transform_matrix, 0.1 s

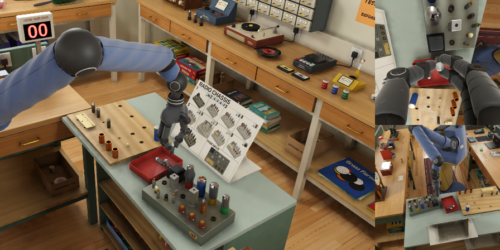R 306 -882 198, -2 0 -100, -64 77 1, 5, tips 0 -14 176, 15 13 178, -15 13 178. Base. Camera -1025 -982 1127, 85 3 -53, 8 -99 6
matrix: -0.769 -0.639 -0.015 0.306 -0.639 0.769 0.004 -0.882 0.009 0.013 -1.000 0.198; gripper: 0.005; thumb: 0.000 -0.014 0.176; index: 0.015 0.013 0.178; middle: -0.015 0.013 0.178
base: 0.000 0.000 0.000

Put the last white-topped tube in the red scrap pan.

matrix: -0.720 -0.694 -0.009 0.346 -0.694 0.720 0.003 -0.851 0.004 0.008 -1.000 0.178; gripper: 0.000; thumb: 0.000 -0.006 0.173; index: 0.015 0.007 0.175; middle: -0.015 0.007 0.175
